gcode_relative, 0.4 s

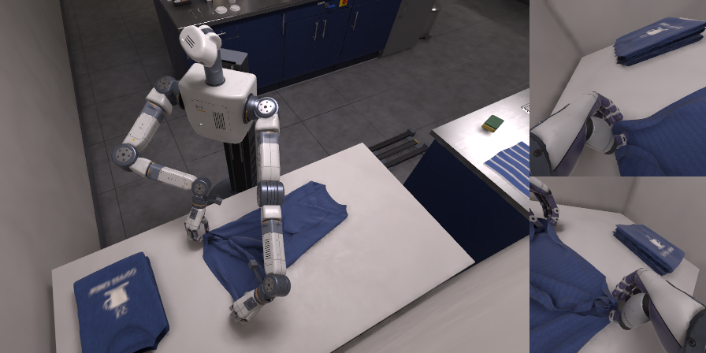R 513 81 37, 13 25 -96, 96 -25 7, 24, tips 15 27 125, 21 67 126, 4 66 125, -13 67 121, -28 69 109. L 724 329 37, -10 -27 -96, -84 54 -6, 24, tips 15 -27 124, 21 -66 125, 4 -66 125, -13 -67 122, -27 -69 109. Base. Camera 923 494 1183, -56 -18 -81, -31 95 0

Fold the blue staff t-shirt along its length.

T1 G91 G1 X0.1 Y-0.5 Z6.4 A0.0 B0.0 C0.0 S35.6
T1 M100 (thumb) -0.1 -4.2 -0.1
T1 M100 (index) 0.0 4.5 0.0
T1 M100 (middle) 0.0 4.5 0.0
T1 M100 (ring) 0.0 4.5 0.0
T1 M100 (little) 0.0 4.5 0.0
T2 G91 G1 X0.3 Y-0.1 Z7.2 A0.0 B0.0 C0.0 S35.4
T2 M100 (thumb) -0.1 4.1 0.0
T2 M100 (index) 0.0 -4.5 0.0
T2 M100 (middle) 0.0 -4.5 0.0
T2 M100 (ring) 0.0 -4.5 0.0
T2 M100 (little) 0.0 -4.5 0.0
